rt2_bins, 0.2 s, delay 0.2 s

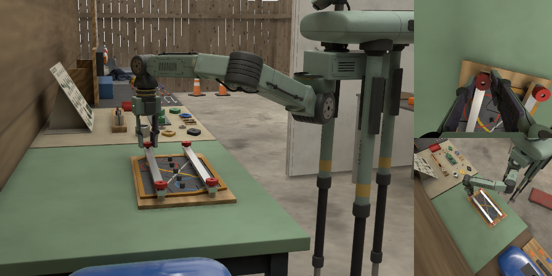R 757 -86 65, 0 0 -100, -97 -23 0, 31. Base. Camera 864 1446 428, -19 -96 -22, -98 19 0

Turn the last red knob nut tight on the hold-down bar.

0 128 128 128 128 128 42 209 128 128 128
